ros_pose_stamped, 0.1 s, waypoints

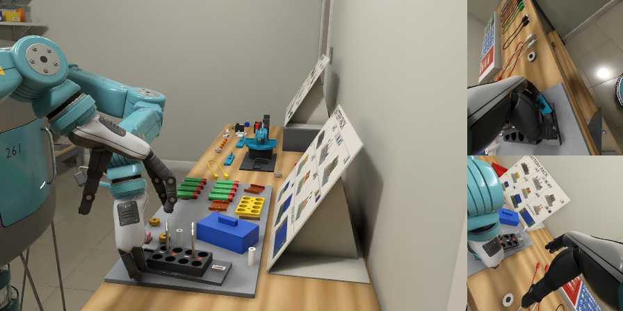R 437 -266 196, 0 0 -100, 97 25 0, 96, tips 15 -12 123, 21 106 124, 4 106 125. L 411 -134 17, 7 37 -93, -28 90 34, 14, tips 17 -26 106, 17 -67 108, 6 -44 71. Camera 611 -827 442, -3 96 -28, 100 4 2
right_pose: {position: {x: 0.4372, y: -0.2656, z: 0.1961}, orientation: {x: 0.613, y: 0.790, z: 0.002, w: 0.001}}
right_gripper: {position: 0.0960}
right_thumb: {thumb_x: 0.0150, thumb_y: -0.0120, thumb_z: 0.1231}
right_index: {index_x: 0.0212, index_y: 0.1057, index_z: 0.1242}
right_middle: {middle_x: 0.0041, middle_y: 0.1063, middle_z: 0.1253}
left_pose: {position: {x: 0.4107, y: -0.1343, z: 0.0175}, orientation: {x: -0.135, y: 0.972, z: 0.182, w: 0.060}}
left_gripper: {position: 0.0142}
left_thumb: {thumb_x: 0.0168, thumb_y: -0.0262, thumb_z: 0.1057}
left_index: {index_x: 0.0174, index_y: -0.0671, index_z: 0.1075}
left_middle: {middle_x: 0.0062, middle_y: -0.0437, middle_z: 0.0713}

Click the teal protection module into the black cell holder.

right_pose: {position: {x: 0.4375, y: -0.2649, z: 0.1963}, orientation: {x: 0.616, y: 0.788, z: -0.003, w: 0.000}}
left_pose: {position: {x: 0.4115, y: -0.1331, z: 0.0195}, orientation: {x: -0.135, y: 0.972, z: 0.182, w: 0.060}}
left_gripper: {position: 0.0103}
left_thumb: {thumb_x: 0.0169, thumb_y: -0.0277, thumb_z: 0.1059}
left_index: {index_x: 0.0182, index_y: -0.0625, index_z: 0.1065}
left_middle: {middle_x: 0.0061, middle_y: -0.0436, middle_z: 0.0689}
